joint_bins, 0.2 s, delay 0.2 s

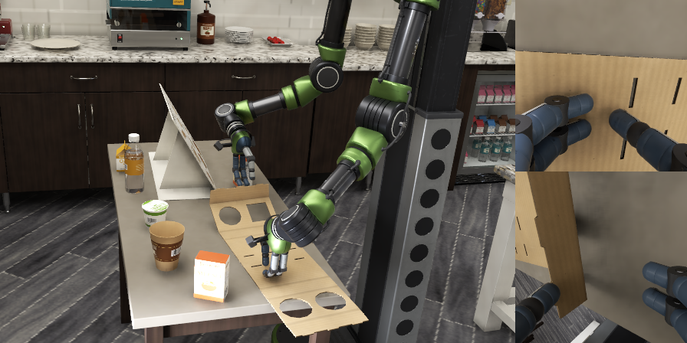R joints 15 -2 70 70 -104 63, 372 -114 90, -7 60 -80, 9 -79 -61, 66, tips 0 -42 146, 12 41 147, -12 41 147. L joints 32 8 55 52 -95 54, 418 278 23, 4 -33 -94, 12 -93 34, 13, tips 0 15 145, 12 -15 146, -12 -15 146. Torso joints 823. Base. Camera 845 1497 811, -28 -88 -38, -96 27 6

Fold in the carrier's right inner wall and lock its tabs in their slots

120 125 131 135 133 132 87 128 133 127 128 124 127 128 124 127 128 128 128 128 128 128 75 128 128 128 128 128 128 128 128 128 128 128 128 128
